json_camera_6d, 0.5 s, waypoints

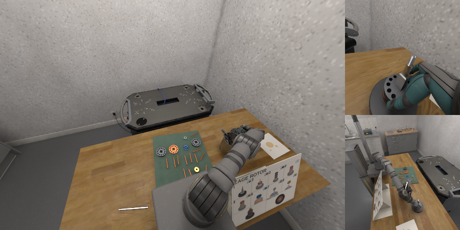R 545 129 932, -29 38 88, 75 -48 46, 43, tips 13 2 105, 12 77 106, 5 38 53. Base. Camera 817, 0 -71 -71
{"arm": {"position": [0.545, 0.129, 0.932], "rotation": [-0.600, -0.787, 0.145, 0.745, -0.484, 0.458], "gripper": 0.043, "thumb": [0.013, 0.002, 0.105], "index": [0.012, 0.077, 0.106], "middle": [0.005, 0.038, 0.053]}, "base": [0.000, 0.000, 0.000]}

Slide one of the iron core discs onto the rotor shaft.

{"arm": {"position": [0.545, 0.131, 0.934], "rotation": [-0.600, -0.787, 0.145, 0.746, -0.484, 0.457], "gripper": 0.055, "thumb": [0.013, -0.009, 0.104], "index": [0.012, 0.088, 0.104], "middle": [0.005, 0.037, 0.057]}, "base": [0.000, 0.000, 0.000]}
